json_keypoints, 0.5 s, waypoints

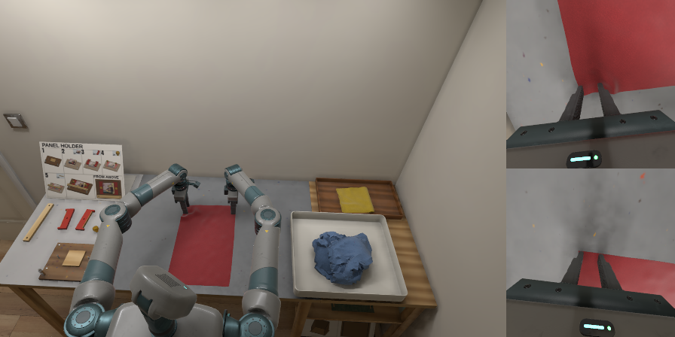R 797 -101 17, -1 3 -100, -100 -4 1, 36. L 785 141 17, 1 -2 -100, -100 -3 0, 36. Base. Camera -251 -236 1349, 71 3 -70, 5 -100 2
{"right": {"points": [798.1, -104.2, 137.3, 825.0, -99.9, 17.2, 769.4, -101.9, 17.5]}, "left": {"points": [784.6, 143.9, 136.6, 757.4, 140.1, 16.5, 813.0, 141.9, 16.8]}, "base": [0.0, 0.0, 0.000]}

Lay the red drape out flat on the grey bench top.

{"right": {"points": [795.5, -104.1, 146.1, 822.5, -99.7, 26.0, 766.9, -101.6, 26.3]}, "left": {"points": [782.2, 144.0, 145.5, 755.2, 140.0, 25.4, 810.8, 141.8, 25.7]}}
